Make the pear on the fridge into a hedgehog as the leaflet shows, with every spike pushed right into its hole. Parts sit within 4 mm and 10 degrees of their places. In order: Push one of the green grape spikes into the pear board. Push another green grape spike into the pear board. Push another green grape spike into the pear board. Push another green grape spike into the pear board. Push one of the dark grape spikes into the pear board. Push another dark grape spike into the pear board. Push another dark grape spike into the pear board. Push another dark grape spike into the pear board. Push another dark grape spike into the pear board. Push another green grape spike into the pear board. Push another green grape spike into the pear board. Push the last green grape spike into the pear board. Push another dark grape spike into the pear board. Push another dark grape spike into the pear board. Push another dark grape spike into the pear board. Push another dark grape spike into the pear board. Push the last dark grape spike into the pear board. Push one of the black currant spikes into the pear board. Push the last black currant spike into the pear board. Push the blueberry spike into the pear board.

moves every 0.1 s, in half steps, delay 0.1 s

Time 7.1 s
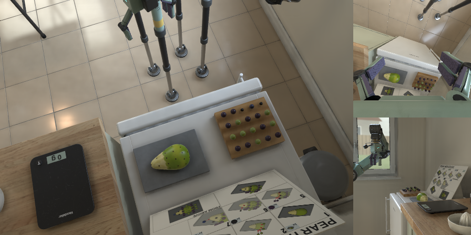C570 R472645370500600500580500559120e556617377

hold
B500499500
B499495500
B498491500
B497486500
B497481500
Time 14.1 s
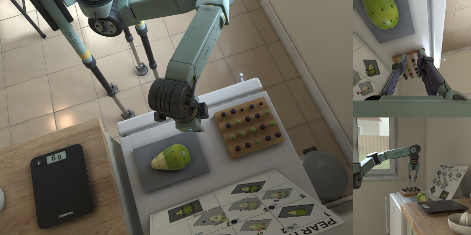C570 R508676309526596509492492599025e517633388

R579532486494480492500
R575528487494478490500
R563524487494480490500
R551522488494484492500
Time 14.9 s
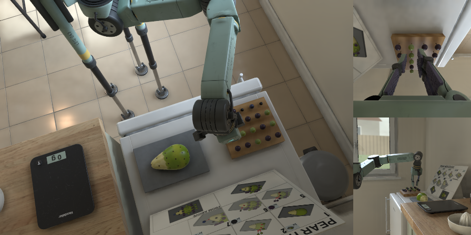C570 R531686304532594511469499595025e519638387

hold
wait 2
R502504498
R502512496
R502520496
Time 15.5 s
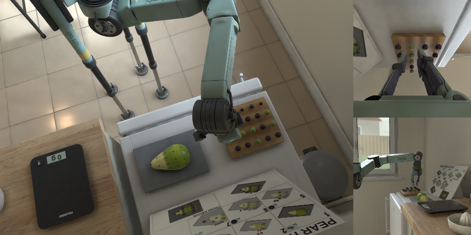C570 R532686304533594511469500595025e519638387

R502524496
R502526498
R500526498
R500528500
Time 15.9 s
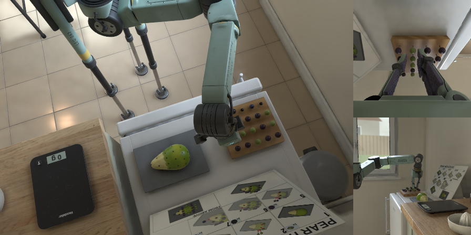C570 R532691304533594511469500595025e519641387

R500526500
R500520500
R500512500
hold
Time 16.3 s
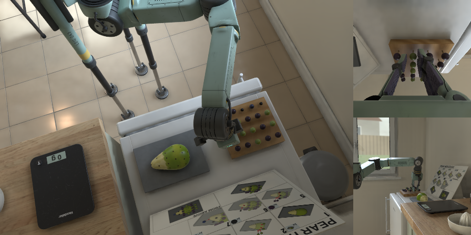C570 R532696303533594511469500595025e520643387

hold
R500500500
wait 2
R500502502
R502504504
hold
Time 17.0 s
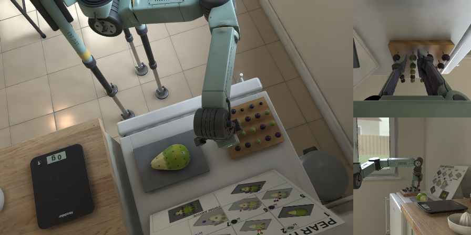C570 R532697304533594511469500595025e520643387

hold
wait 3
R500500500500500500487
hold
hold
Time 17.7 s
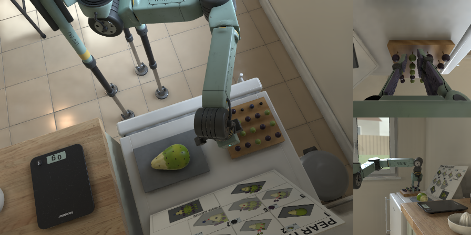C570 R532698304533594511469500595021e520644387

hold
hold
hold
R500500500500500500496
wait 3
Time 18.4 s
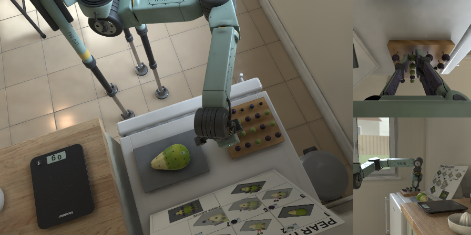C570 R532698304533594511469500595015e520644387

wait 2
R500492500
R500482500
R500470500
R498458500498500500500
R486446497496506498500
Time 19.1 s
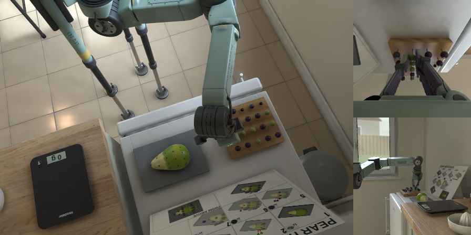C570 R532694304533594511469500595015e520642387

R470440497492514498500
R448448494490518496500
R432462493490518496500
R422472492490518496500
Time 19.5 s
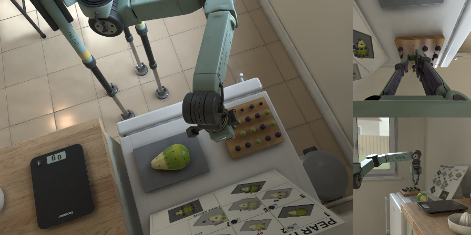C570 R526682303535594503477506597015e518636390

R420478492490518496500e498494502
R418484492490518496500
R418490490490518494500
R420496488490518494500
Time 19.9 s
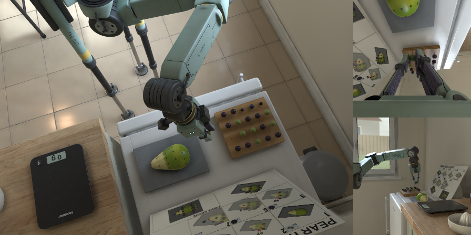C570 R509677301539592490491514599015e517634391

R424502488490518494500
R432506489492518494500
R440510491492516494500
R450512492492514496500
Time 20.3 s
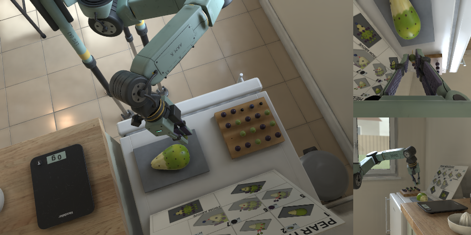C570 R492677299542588479506521598015e516631387

R462514494492512496500
R476518495494510496500
R486520493496508496500
R494518494
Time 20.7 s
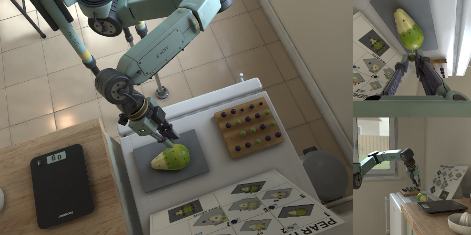C570 R484680298544585470516526595015e516632385

R500514494500502500500
hold
hold
R500500500
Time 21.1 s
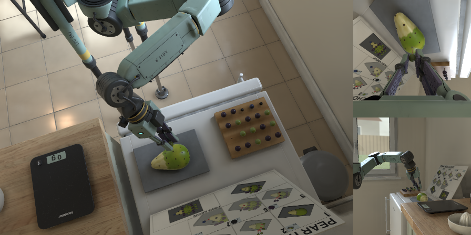C570 R483683296543584469518526595015e516633384

hold
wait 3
R500500500498500502500
R502502500496502502500
R504504500496502502500
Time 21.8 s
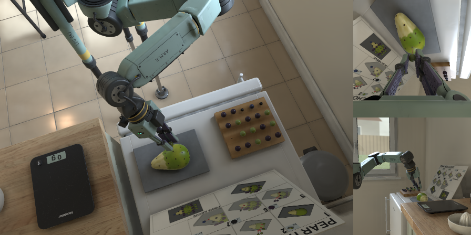C570 R483683296543584468518527595015e516633384

R504504500496500504500
R502504500496500504500
R502506498496502502500
R500506498
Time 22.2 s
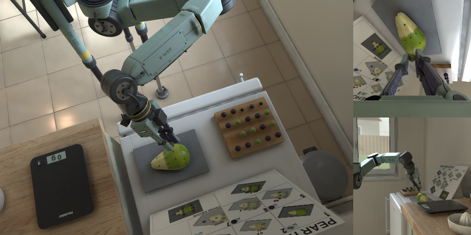C570 R484684296541584465518531593015e517635387

R500506498
hold
R502502500
hold
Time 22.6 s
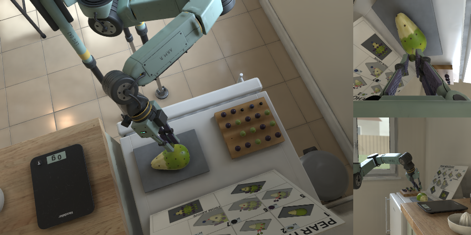C570 R484685296541584464519531593015e518636387

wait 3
R500502500
R500504498
R500506498
R500506498
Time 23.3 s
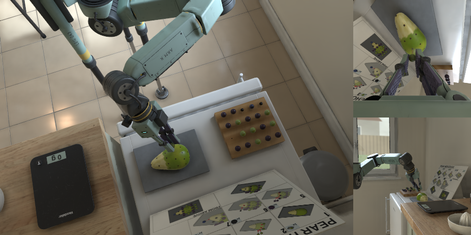C570 R484686296541584464519531593015e518636387

R500506498
R500506496
R500506496
R500506496
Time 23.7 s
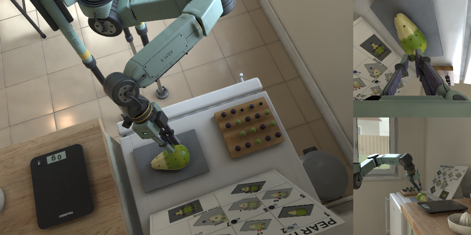C570 R484687295541584464519531593015e518637386

R500506498
R500506498
R502508498
R502508498
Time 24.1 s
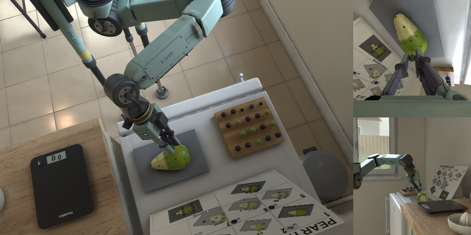C570 R484688295541584464519531593015e518637386

R500508496
R500508496
hold
hold
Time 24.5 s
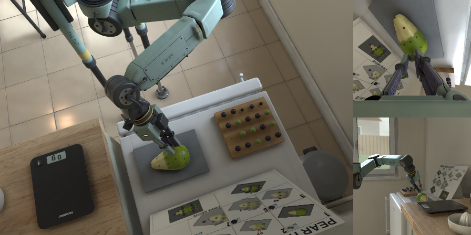C570 R484689295541584464519531593015e518637386

hold
hold
hold
R500504498
hold
R500506498
hold
R498506498
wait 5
R500508498
R500510496e504512496
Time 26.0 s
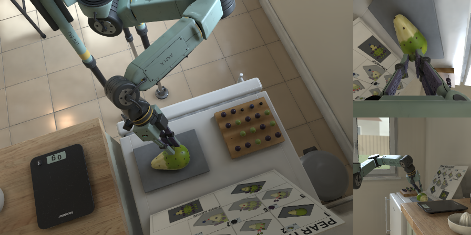C570 R484690295541584464518531593015e518637385

hold
hold
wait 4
R500508498
R502504500
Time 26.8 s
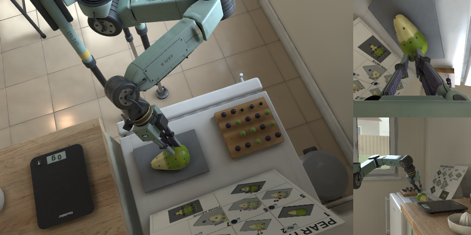C570 R484690295541584464519531593015e518638385

R502502500
R502500500
R500498500
hold
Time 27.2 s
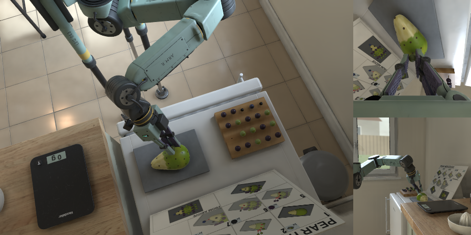C570 R484690295540584464519531593015e518639386

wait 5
R502498500
hold
hold
hold
